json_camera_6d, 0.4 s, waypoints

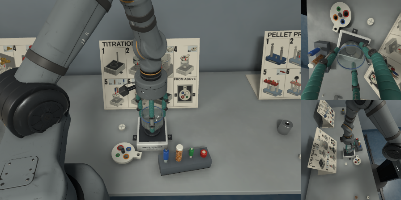R 7 68 788, 3 73 68, -86 -33 39, 78. Base. Camera 702, -3 -73 -69
{"arm": {"position": [0.007, 0.068, 0.788], "rotation": [-0.507, 0.601, -0.618, -0.862, -0.329, 0.386], "gripper": 0.078}, "base": [0.000, 0.000, 0.000]}

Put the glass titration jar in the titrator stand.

{"arm": {"position": [0.006, 0.072, 0.790], "rotation": [-0.506, 0.602, -0.618, -0.862, -0.330, 0.385], "gripper": 0.064}, "base": [0.000, 0.000, 0.000]}
